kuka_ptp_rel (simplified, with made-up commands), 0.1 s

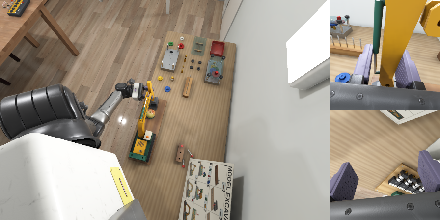R joints -57 2 0 142 0 -86 1, 60 -240 210, -2 -1 -100, 2 -100 1, 94. L joints -14 13 38 68 117 -82 59, 316 442 164, 81 -58 4, -58 -81 -12, 37. Torso joints 614. Base. Head 61 69. Camera 187 49 937, 18 31 -93, 87 -49 0

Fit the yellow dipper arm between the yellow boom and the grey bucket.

L: PTP_REL {A1 0.01, A2 -0.23, A3 0.20, A4 0.06, A5 0.02, A6 0.06, A7 -0.80}
L: GRIP(25.3)
